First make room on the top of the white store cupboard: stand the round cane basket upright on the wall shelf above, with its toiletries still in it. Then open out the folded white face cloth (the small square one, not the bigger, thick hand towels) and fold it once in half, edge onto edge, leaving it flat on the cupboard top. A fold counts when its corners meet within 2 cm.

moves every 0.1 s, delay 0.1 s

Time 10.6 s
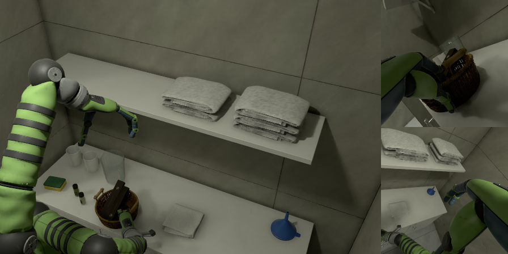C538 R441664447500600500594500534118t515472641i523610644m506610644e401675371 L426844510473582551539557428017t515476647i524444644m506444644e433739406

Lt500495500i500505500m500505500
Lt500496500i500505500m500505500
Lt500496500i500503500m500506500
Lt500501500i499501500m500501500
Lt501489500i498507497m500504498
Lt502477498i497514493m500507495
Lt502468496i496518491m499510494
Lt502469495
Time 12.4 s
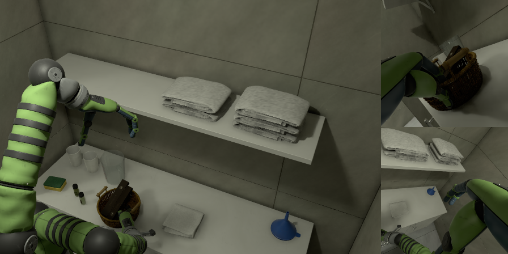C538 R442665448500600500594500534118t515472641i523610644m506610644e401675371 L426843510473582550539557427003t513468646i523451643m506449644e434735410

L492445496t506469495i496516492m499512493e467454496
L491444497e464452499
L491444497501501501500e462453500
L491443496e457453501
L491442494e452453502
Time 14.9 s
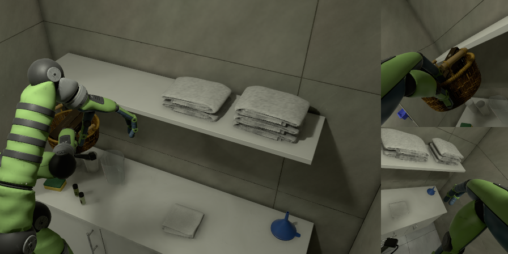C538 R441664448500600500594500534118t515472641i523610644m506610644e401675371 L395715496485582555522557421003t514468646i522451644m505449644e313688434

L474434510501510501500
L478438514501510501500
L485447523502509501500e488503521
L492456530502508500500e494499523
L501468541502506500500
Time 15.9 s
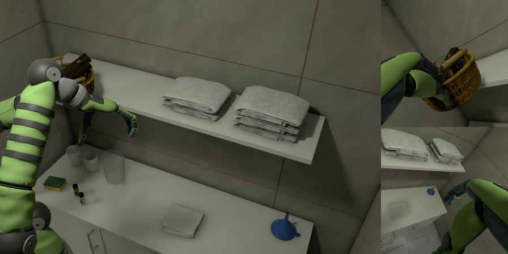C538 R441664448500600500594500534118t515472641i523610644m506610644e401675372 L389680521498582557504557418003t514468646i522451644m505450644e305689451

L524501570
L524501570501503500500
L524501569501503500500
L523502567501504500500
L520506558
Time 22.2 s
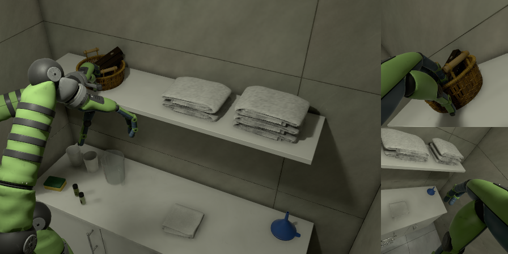C538 R441664448500600500594500534118t515472641i523610644m506610644e401675372 L405693566502581558498558419030t515482647i524436643m506436644e319681468

L497466473499501500500
L495475462498503500500
L492488449497505501500
L489497438497507501500
L488504432496507501500
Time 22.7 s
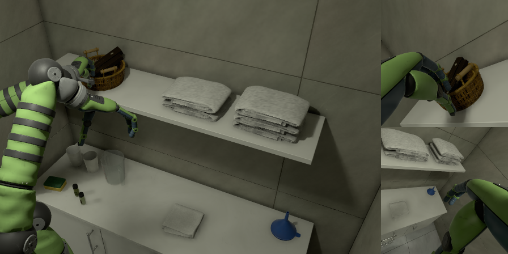C538 R441664448500600500594500534118t515472641i523610644m506610644e401675372 L403683553504583556495556418030t515482647i524436643m506436644e316682466

L488507431496507501500
L493512433496507501500
L498517438496507501500
L505524446496507500500
L511531453496506500500
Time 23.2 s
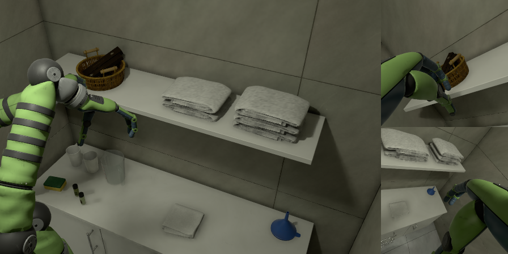C538 R441664448500600500594500534118t515472641i523610644m506610644e401675372 L400687526508585552486553416030t515482647i524436643m506436644e304688458

L519539461496505501500
L526546468497504501500
L532551474497504501500
L536555479498504500500
L530546484498503500500
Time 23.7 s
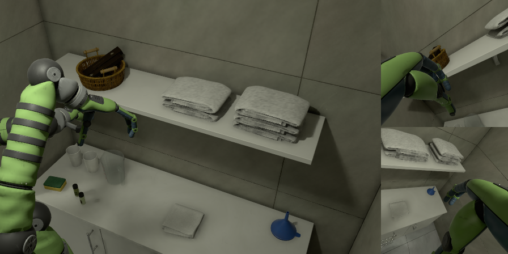C538 R441664448500600500594500534118t515472641i523610644m506610644e401675372 L409704512511587548480549415030t515482647i524436643m506436644e303690456

L519529490
hold
hold
L500500499
hold
hold
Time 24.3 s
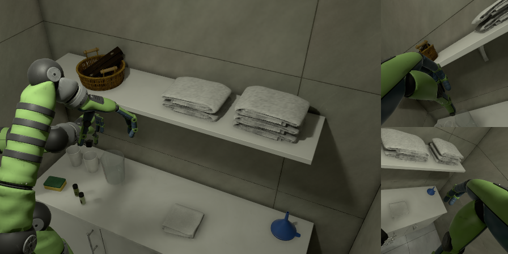C538 R441664448500600500594500534118t515472641i523610644m506610644e401675372 L415714509512588547478548415030t515482647i524436643m506436644e306687457

hold
L500500500
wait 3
L513518494499501500500
L525536488499502501500
L535553483498503501500
L538557481499504501500
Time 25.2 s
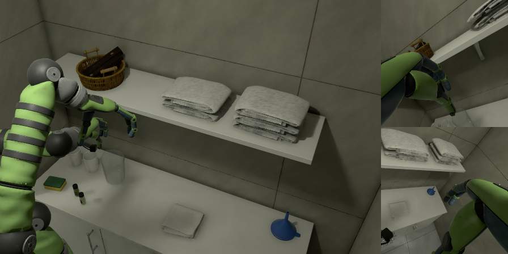C538 R441664448500600500594500534118t515472641i523610644m506610644e401675372 L420721507512588546477547415030t515482647i524436643m506436644e309686458

L538558481498504500500
L538558481498504500500
L538559482498503500500
L538558482498503500500
L534553483498503500500
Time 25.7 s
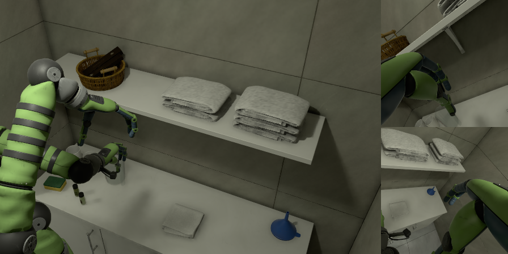C538 R441664448500600500594500534118t515472641i523610644m506610644e401675372 L435744500513589544473546415030t515482647i524436643m506436644e326678466

L530547485498503500500
L526541487499503500500
L525540490499503500500
L524541491500503499500e577522563
L524544492e576524546
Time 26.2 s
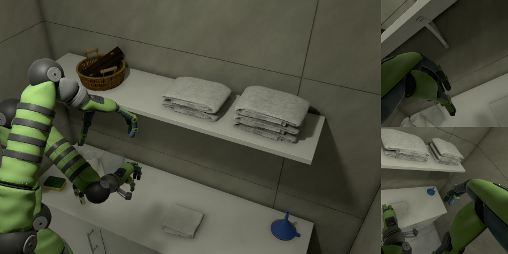C538 R441664448500600500594500534118t515472641i523610644m506610644e401675371 L447763494514590542469544416030t515482647i524436643m506436644e356677492

L526550492502503499500e581528534
L527556493503503499500
L528563496505503498500
L527566498506503497500e588545513
L526568500507503497500e583544500
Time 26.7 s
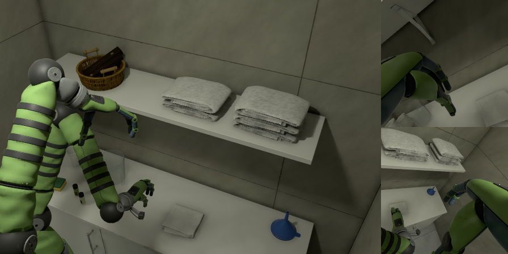C538 R441664448500600500594500534118t515472641i523610644m506610644e401675372 L458784493517588544467547418030t515482647i524436643m506436644e389689507

L525567501507503497500e576541487
L525567502507503497500e572544483
L525567502507502496500e568545477
L525568503507503496500e564552478
L525568503507503496500e559558480
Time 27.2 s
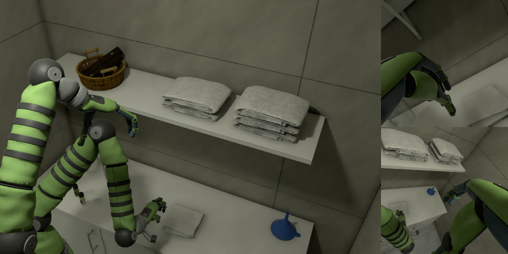C538 R441664448500600500594500534118t515472641i523610644m506610644e401675371 L469811494523583552467556424030t515482647i524436643m506436644e420707504

L525567503508503497500e554564485
L523562503507502497500
L516544502505502498500
hold
hold
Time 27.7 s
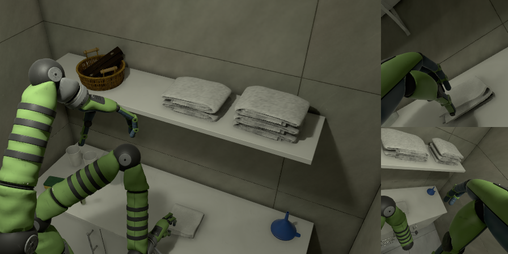C538 R442665448500600500594500534118t515472641i523610644m506610644e401675372 L478835496527577558467564431030t515482647i524436643m506436644e441731497

hold
hold
hold
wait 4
L500509505
L501518510
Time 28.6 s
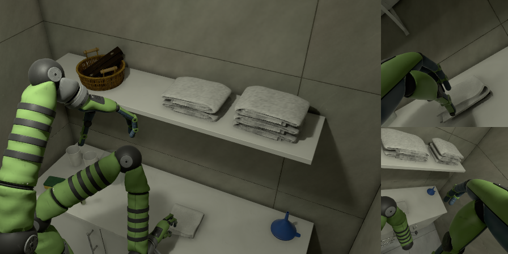C538 R441664448500600500594500534118t515472641i523610644m506610644e401675372 L479836496528577558466564431030t515482647i524436643m506436644e442732497

L500519511
L500511507500500499500
L499503502
hold
hold
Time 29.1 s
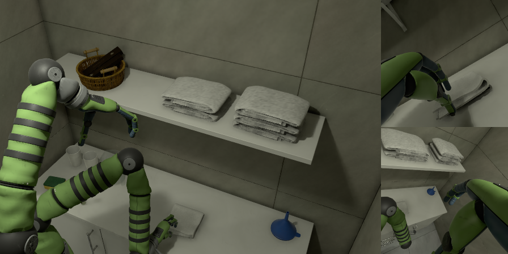C538 R441664448500600500594500534118t515472641i523610644m506610644e401675372 L479841499528576558467565431030t515482647i524436643m506436644e443736498

hold
L500500499
L500502499
L500504499
L500505499
L499505499
L499505499
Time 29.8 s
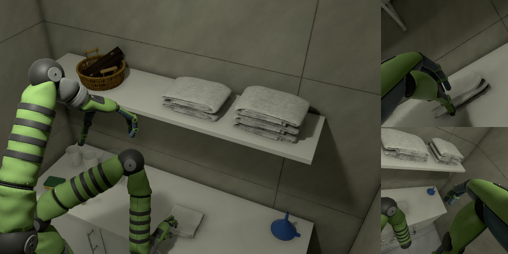C538 R441664448500600500594500534118t515472641i523610644m506610644e401675372 L479843499528576558467565431030t515482647i524436643m506436644e444737498

L499506499
L499506500
L500506500
L499505500
L500505499
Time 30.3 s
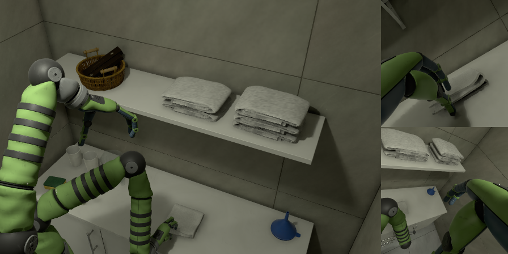C538 R441664448500600500594500534118t515472641i523610644m506610644e401675372 L479845499528576558467565431030t515482647i524436643m506436644e445740498

L499505499499500500500
L499499500500500500500t500501500
hold
Lt500503500
Lt500502500
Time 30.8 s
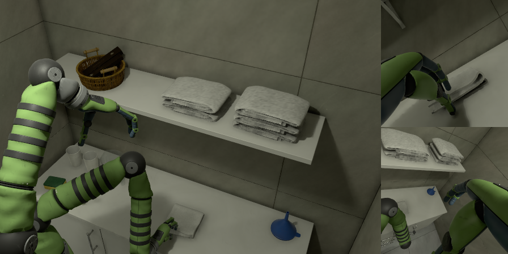C538 R441665448500600500594500534118t515472641i523610644m506610644e401675372 L479846499528577558467564431029t515481647i524436643m506436644e445740498

Lt500502500
L500499499
L500499500
L500498504499499501500
L501498507
L502498510
L503497510
L503496510t500499500
